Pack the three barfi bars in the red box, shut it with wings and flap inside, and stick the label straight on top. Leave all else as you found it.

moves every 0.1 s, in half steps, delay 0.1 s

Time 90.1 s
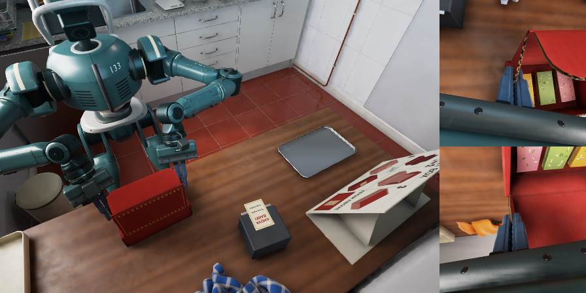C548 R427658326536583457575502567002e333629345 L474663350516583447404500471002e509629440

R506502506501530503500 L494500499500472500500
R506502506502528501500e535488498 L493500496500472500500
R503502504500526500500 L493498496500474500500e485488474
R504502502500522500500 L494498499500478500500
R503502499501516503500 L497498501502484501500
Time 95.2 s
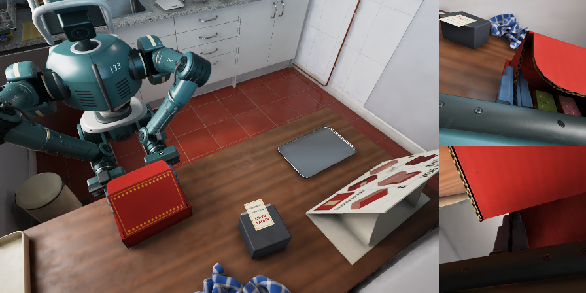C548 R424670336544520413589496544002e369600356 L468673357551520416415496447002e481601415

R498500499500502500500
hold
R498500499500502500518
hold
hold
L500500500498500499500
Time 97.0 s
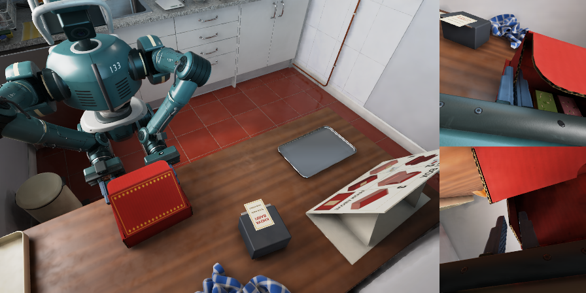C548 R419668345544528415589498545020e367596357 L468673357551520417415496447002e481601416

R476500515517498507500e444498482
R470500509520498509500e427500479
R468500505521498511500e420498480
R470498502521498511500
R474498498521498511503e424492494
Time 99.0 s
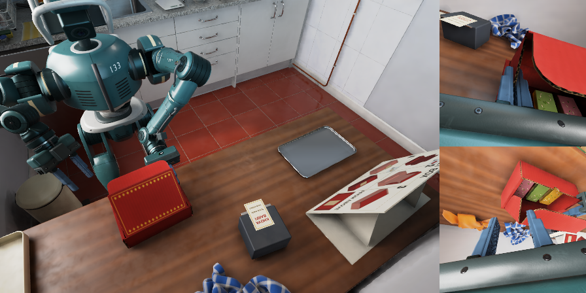C548 R406645346544586475531511594043e306590363 L468673357552520417415496447002e481601416

R500498504509472521504
R508502502509472521500
R518502500508470520500
R528502499508470518500
R535504498510470519503
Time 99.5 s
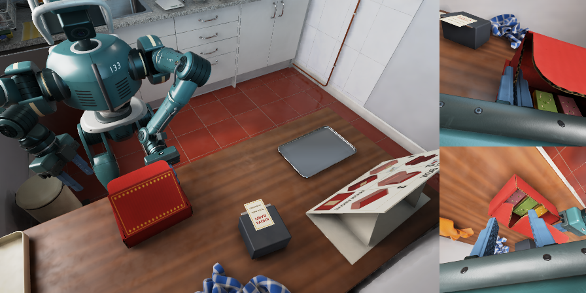C548 R409645346532595493503506600047e315589359 L468673357552520417415496447002e481601416

R541504495509472521500
R546502495508472518500
R549500497508472518500
R551500498508470518504e593500495
R551500498508470518500
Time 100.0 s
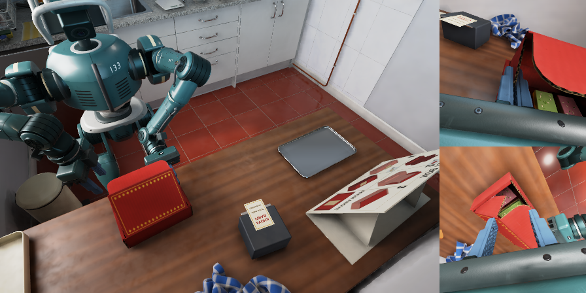C548 R424646345512599509473494596054e338589354 L468673357552520417416496447002e481601416

R548500499508472520500
R545500501508472520500
R541502504508472518503
R531502505508472518500
R524502510508474518500
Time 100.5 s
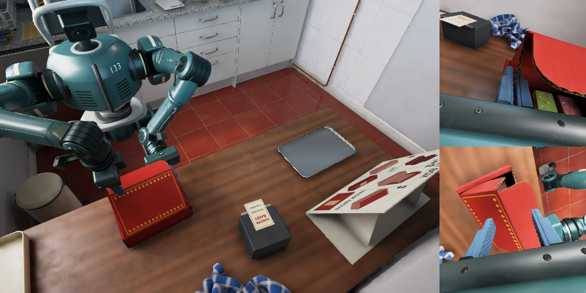C548 R434646346493598517454481587057e362594356 L468673357552520417415496447002e481601416

R518510512505482512500
R514520512
R508530511
R505534512
R505526507
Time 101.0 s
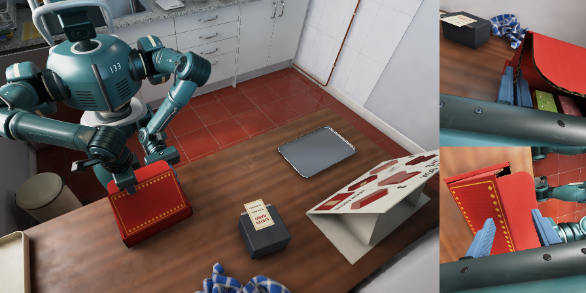C548 R437652349486597519448477582057e369597357 L468673357552520417415496447002e481601416

R503516504
R501508503
hold
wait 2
R500502500
R502504501
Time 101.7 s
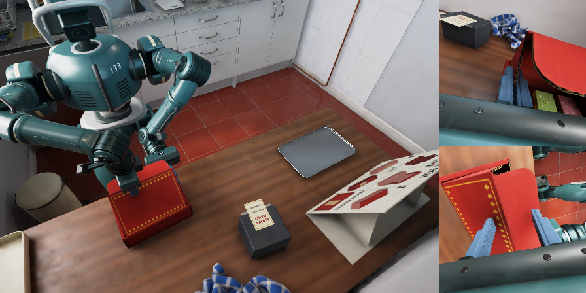C548 R438654350486597519448477582057e369598357 L468673357552520417415496447002e481601416

R503508499500498500500
R503510499
R503510499500498500500
R503508499
hold
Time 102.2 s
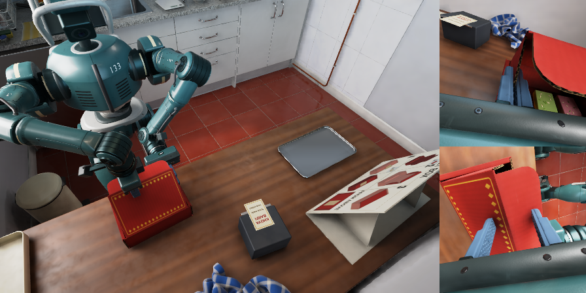C548 R438656350486597518447477582057e370599357 L468673357552520417416496447002e481601416

hold
hold
L500498500497500501518
hold
L498500499500500500500
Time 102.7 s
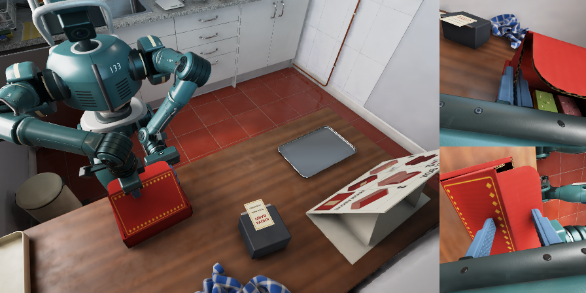C548 R438656350486597518447477582057e370599357 L468673357552519417416495447009e481601416

hold
hold
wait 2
L498500504
L495500509502500501500
L490498515503500504500
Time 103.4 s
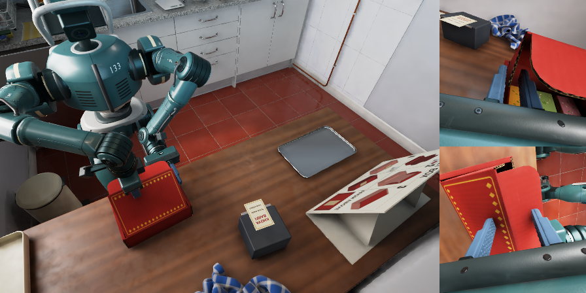C548 R438656350486597518447477582057e370599357 L467673358551520417416496447020e481601416

L487496520503498504500
L485496524504498505500
L485496524506498506500
L487494525506496506500e497490501
L490494524506496506500
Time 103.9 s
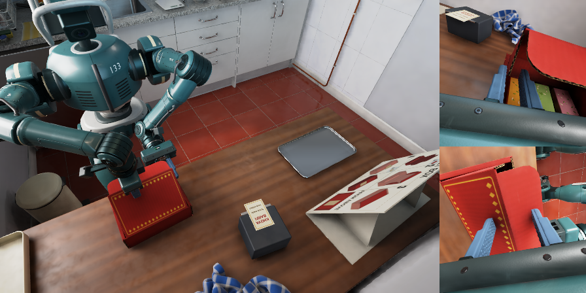C548 R438656350486597518447477582057e370599357 L464672364552526419417494445020e482600416

L490498522510498507500
L497500523515500510500
L505500525517502511500
L512500529518502514500
L515500531519500515500e548484555
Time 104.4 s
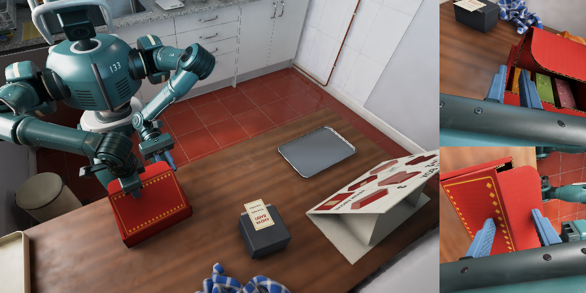C548 R438657350486597518447477582057e370599357 L463672370550539422417494444020e487595423

L522498530520500513505e559492568
L532494529523504517500e569492591
R499502502 L542486527524506519507e580500618
R498504504498500499500 L557476526525506520500e585520647
R498506504495500497500 L570468522527506521507e575542660
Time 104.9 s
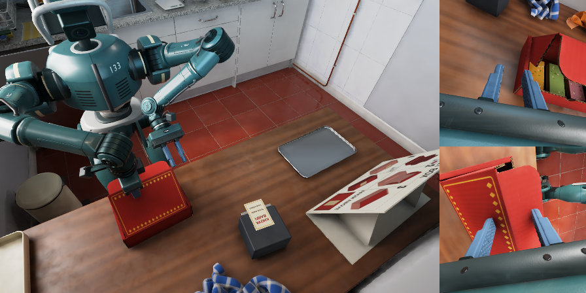C548 R438657350487597518447478582057e370599357 L473670379539564433417492445031e506596450

R498508504493500496500 L577462514526506523500e555550647
R498508504493500496500 L579464506526506523507
R498508504496500495500 L567476493527508521500
R497508505496500495500 L554486479527508521509
R497508505493500496500 L544496464527506521500
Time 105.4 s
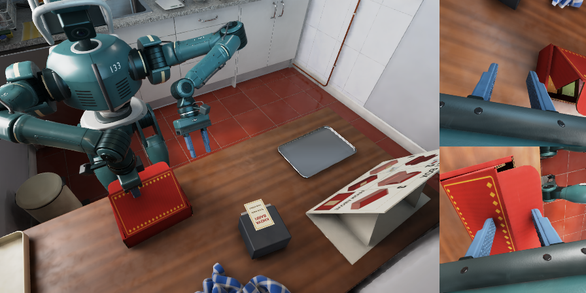C548 R438659351491599512446485583057e366597356 L490662379519584450416488448054e514602474

R497508505493498496500 L540502451526506523509
R497508505495500497500 L537504438526508523500
R498510504495500497500 L539502430527508521510
R496510503491500495500 L533502429527506521500
R497510501490500493500 L524502434525506520507
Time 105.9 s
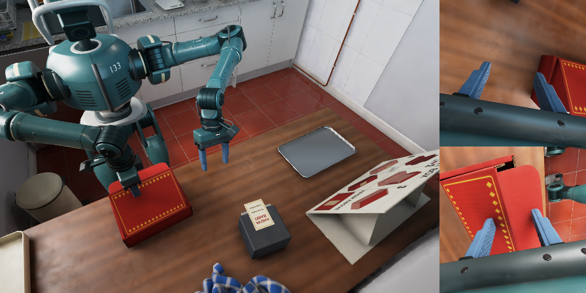C548 R437660352494600506445492583057e363595356 L499663366500595470415484449073e510602455

R499510502490500493500e487486502 L510504444520506518500
R499512502489500494503 L497506451517504516504
R498512504488500493500 L477510449512502511500
R499512502488500493495 L459516442508502506504
R497510501488500493500 L445520437505502503500
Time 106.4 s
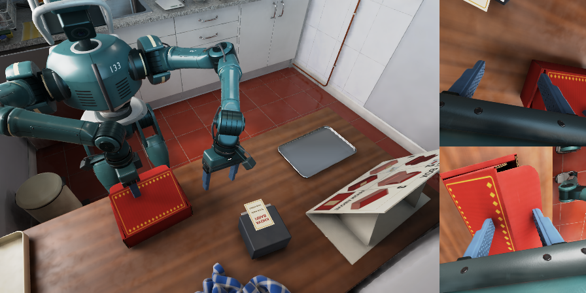C548 R436663353500600495445504584060e360592356 L497665352485598486416480450086e501606433

R497510501488500493500 L444524436505500503503
R497510501488500493500 L445526441504500505500
R499510502490500493500 L447526447504500505500
R500506500492500494500 L448528457
R500504500493500496500 L448532466
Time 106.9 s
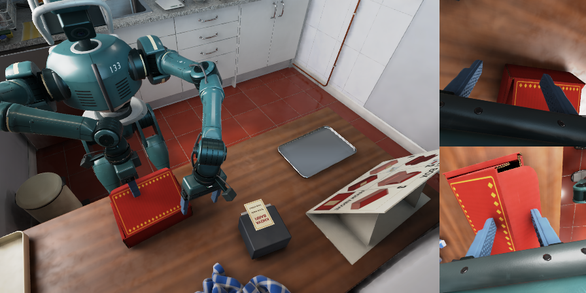C548 R436665354507598484446517583055e358590357 L481672335481598492416479449090e486613415

R501502498495500497503 L451534469
R501502498495498497500 L452538472
R501502498496500498495 L455538478
L460536486
L465534493
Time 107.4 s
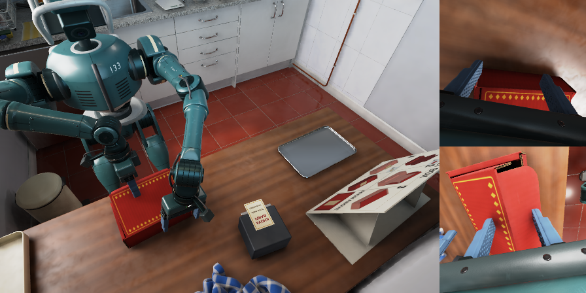C548 R436666353509598480447521582054e358589357 L469680329481598491416479449090e478618409

R500500500 L470532497
L478526504
L483522507
L490516506
L494508503
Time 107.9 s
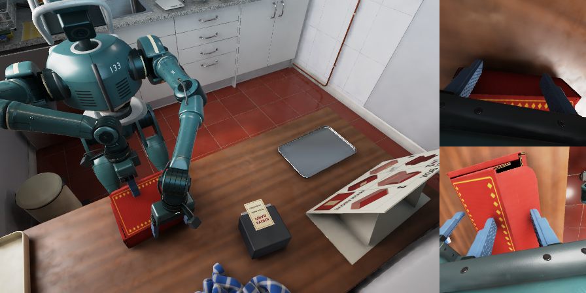C548 R436665353509598480447521582053e358589357 L462688330481598491416479449090e478620409

L496504503
hold
hold
hold
L499498502
L498498504
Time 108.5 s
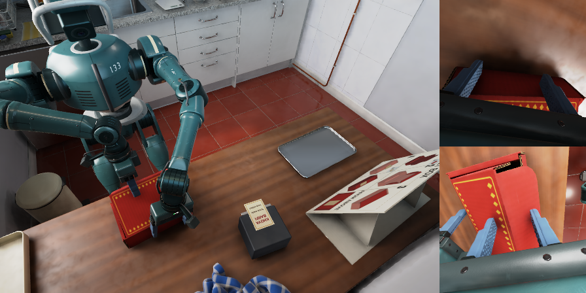C548 R436665353509598480447521582053e358589357 L462689330481598491416479449090e479620409

R501502498498500499500 L498500504
R501502498498500499503 L498500504e500490500
R503502499495500497500 L496500503
R503504499494500494494 L496500503
R503504499492500494500 L497500505
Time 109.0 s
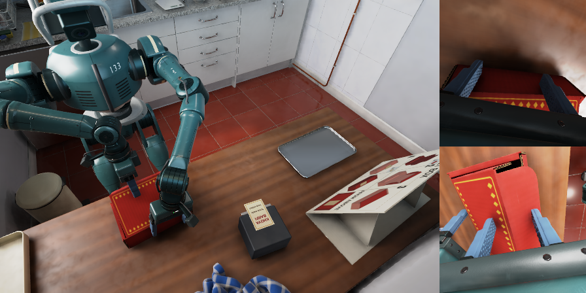C548 R436666353510597478447524581056e358588358 L461688331481598491416479449090e479619410

R502504496491500495496 L498500504
R501504498491500495497 L499500502
R502504496491500495500
R502502496491500495500
R502502496491500495497
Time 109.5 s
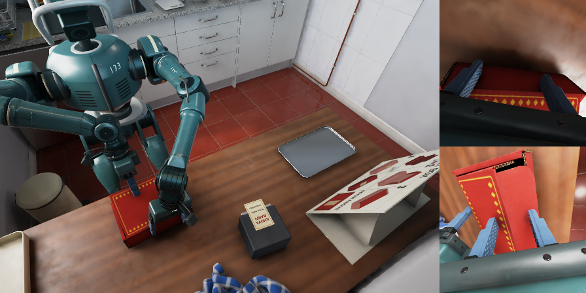C548 R436666353514594470448533579048e357586359 L461688332481598491416479450090e480618410

R502502496490500493500
R502504496490500493500e502486508
R502504496491500495500
R501502498491500495500
R502502496489500494500
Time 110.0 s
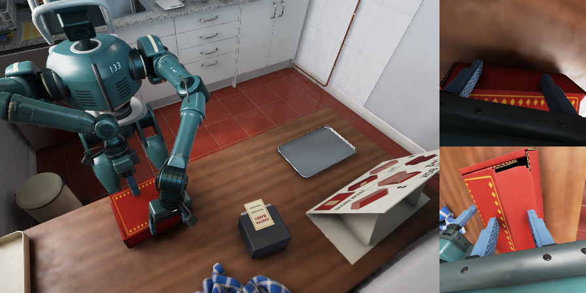C548 R437666353519591463450542576045e358583361 L461688332481598491416479450090e480618410

R502502496489500494497
R503502495489500494507
R503502495489500494507
R503502495489500494500
R503502495489500494500
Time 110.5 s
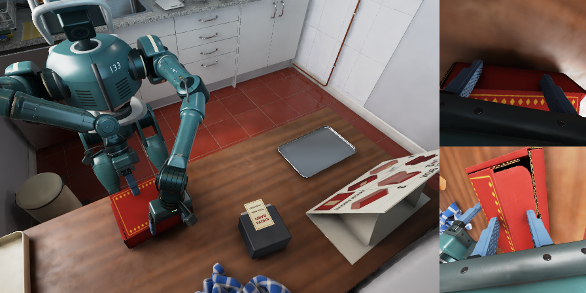C548 R437667352524585454453552571041e358582362 L461688332481598491416479449090e480618410

R503502495489500494500
R503502495491500495500
R503504495495500497500
hold
hold
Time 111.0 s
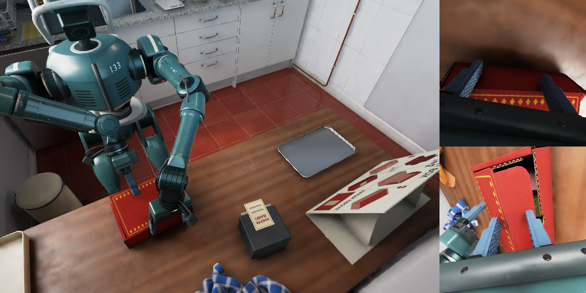C548 R437667352527582450454557568041e359581363 L461688332481598491416479449090e480618410

R502502496498500499503
hold
hold
R500502496498500499495
hold
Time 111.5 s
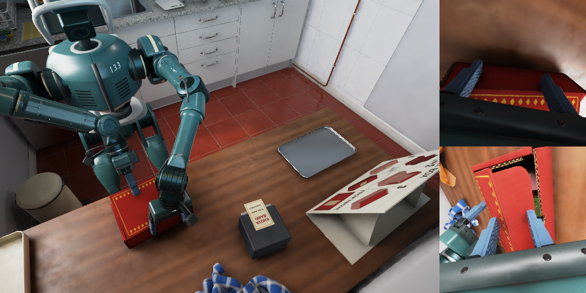C548 R437667352528581449454558568043e359581363 L461688332481598491416479449090e480618410

R500502496496500498500
R500502496496500498497
hold
R499502497
hold
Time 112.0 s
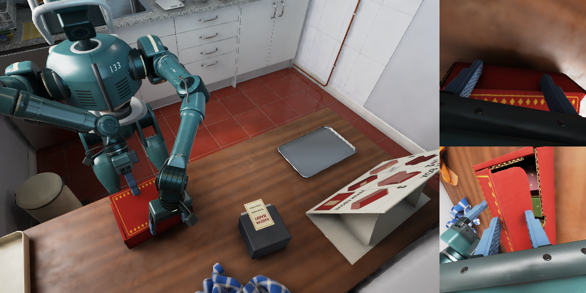C548 R437667352529580448455560566038e359581363 L461688332481598491416479449090e480618410

hold
R501502498498500499500
R500504500498500499503
R500506500496500498500
R500508500495500497500
R500508500493500496495
R500510500493500496500
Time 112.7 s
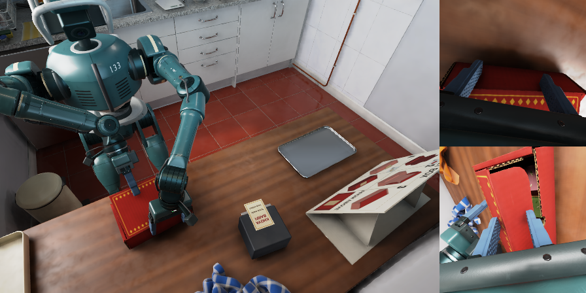C548 R437668352530578445456562564042e360582363 L461688332481598491416479449090e480618410

R499510502495500497500
R499510502495500497500e512502504
R500510500495500497500
R500508500494500494500
R501508498496500495500
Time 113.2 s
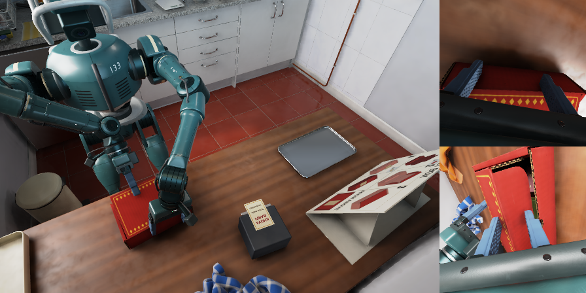C548 R437670353533573441458568560038e362582363 L461688332481598491416479449090e480618410

R501508498496500498504
R501506498496502498500
R501504498496502498495
hold
hold
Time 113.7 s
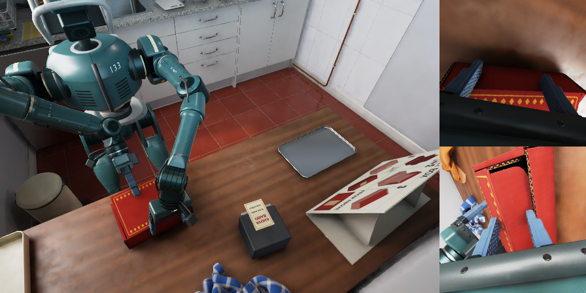C548 R437671353534571438460570559038e364583363 L461688332481598491416479449090e480618410

hold
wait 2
R498500499506500506500
R498500499513500509503
R497498501520500513500
R499496502526500514505
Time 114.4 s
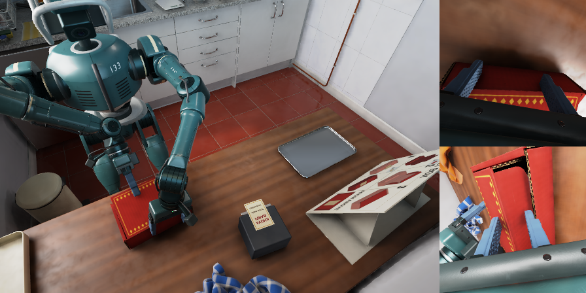C548 R436671353530578445455562564042e362582363 L461688332481598491416479449090e480618410

R498498504528500515500
R496500507527500517500e491504495
R495500509527500517500
R496500507526500516500
R497502505523500512500
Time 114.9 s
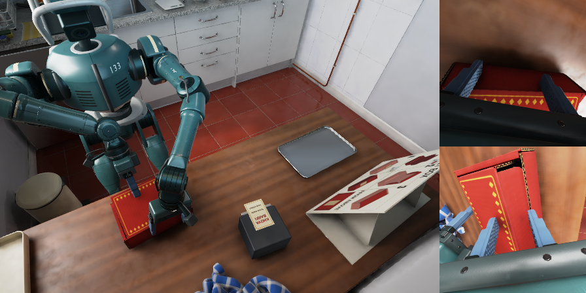C548 R436670354518592464449540576046e359584361 L461688332481598491416479449090e480618410

R497506505521500511500
R497510505513500509500
R495516504508500506500
R496514503
R496514503
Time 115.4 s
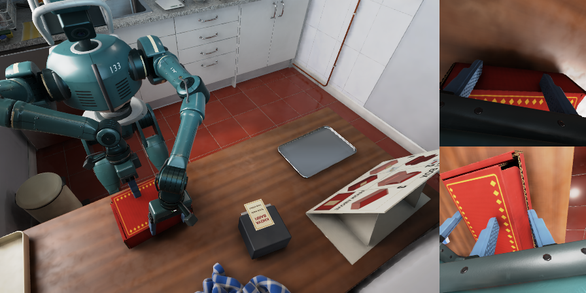C548 R435671355511597477446526580046e359588358 L461688332481598491416479449090e480618410

R498516504
R498516504
R498514504
R499514502
R499514502
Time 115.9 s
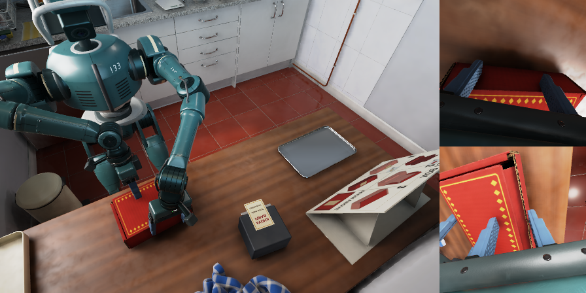C548 R435674355511597477446526580046e360589358 L461688332481598491416479449090e480618410

R499512502
R499512502
R499510502
R499510502
R499510502
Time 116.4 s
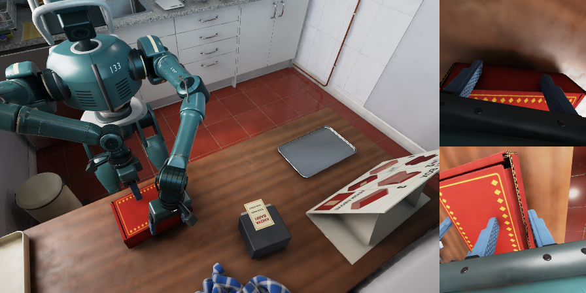C548 R435676356511597476447526580046e360590358 L461688332481598491416479449090e480618410

hold
R500506500
R500506500
R500508500
hold
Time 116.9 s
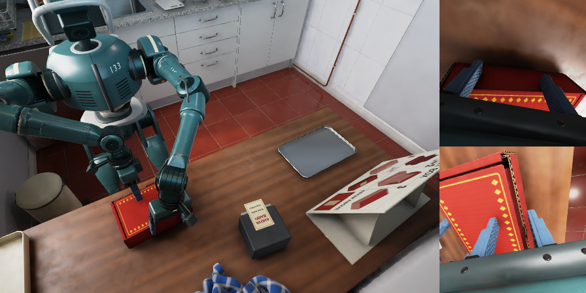C548 R435678356511597476446526580046e361590358 L461688332481598491416479449090e480618410

hold
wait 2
R500504500
R500506500
R500506500500500500496
R501504498
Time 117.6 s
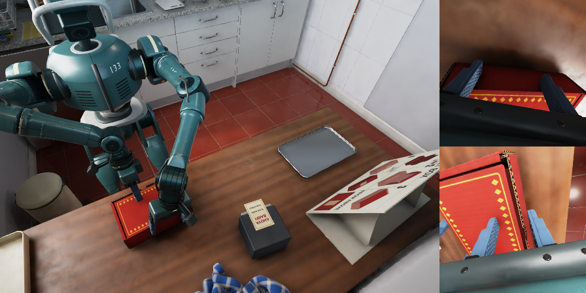C548 R435678356511597476447526580045e361591357 L461688332481598491416479449090e480618410

R502502496500500500494
hold
R503500495500500500497
hold
R503500495500500500496
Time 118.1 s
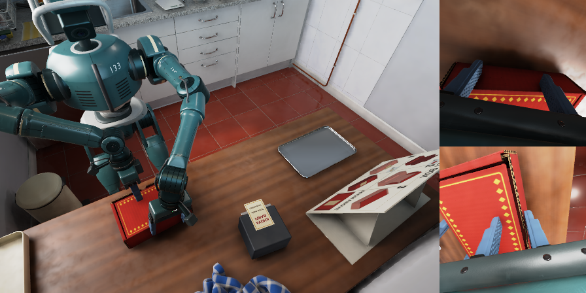C548 R435679355511597477446526580036e361591357 L461688332481598491416479449090e480618410

R503500495
R503500495
hold
hold
hold
R504498493500500500495
